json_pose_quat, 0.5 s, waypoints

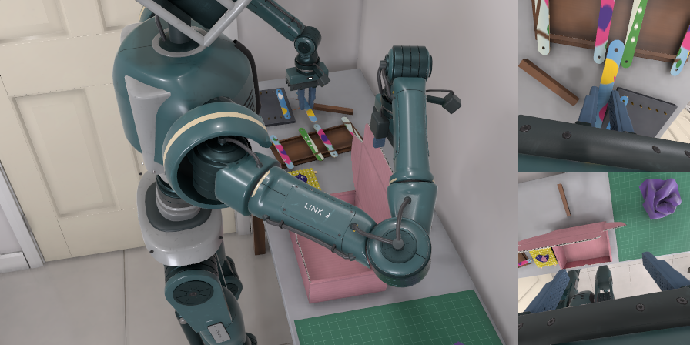R 362 -207 386, 0 0 -100, 0 -100 0, 110. L 389 395 69, 0 0 -100, -100 -3 0, 17. Base. Camera -36 -935 1141, 15 71 -69, 97 -23 -3
{"right": {"position": [0.362, -0.207, 0.386], "rotation": [0.000, -1.000, 0.000, 0.000], "gripper": 0.110}, "left": {"position": [0.389, 0.395, 0.069], "rotation": [0.001, -0.718, 0.696, -0.002], "gripper": 0.017}, "base": [0.000, 0.000, 0.000]}

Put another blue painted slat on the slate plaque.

{"left": {"position": [0.332, 0.479, 0.056], "rotation": [0.000, -0.690, 0.724, 0.002], "gripper": 0.014}}
